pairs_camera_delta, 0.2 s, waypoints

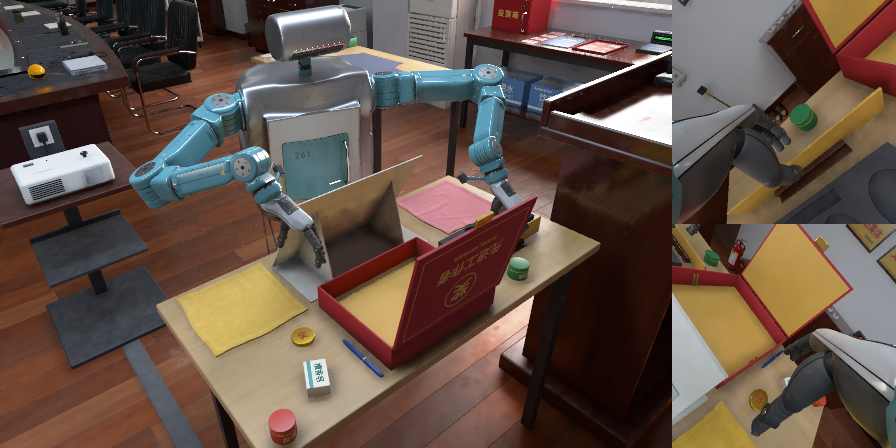R -80 61 1136, 4 85 53, 80 29 -52, 96, tips 15 -12 123, 21 106 124, 4 106 125. L 461 18 1388, 4 84 53, -61 -40 68, 34, tips 15 -22 124, 21 -72 125, 4 -71 125. Base. Camera 854, -5 -85 -53

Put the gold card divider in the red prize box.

R: thumb thumb_x=+0 thumb_y=+0 thumb_z=+0 index index_x=+0 index_y=+0 index_z=+0 middle middle_x=+0 middle_y=+0 middle_z=+0 | L: position x=+3 y=+11 z=+12 rotation rx=-0.1 ry=+0.7 rz=-0.1 grip=-1 thumb thumb_x=+0 thumb_y=+0 thumb_z=+0 index index_x=+0 index_y=+0 index_z=+0 middle middle_x=+0 middle_y=+0 middle_z=+0 | base forward=+0 left=+0 turn_left=+0.0
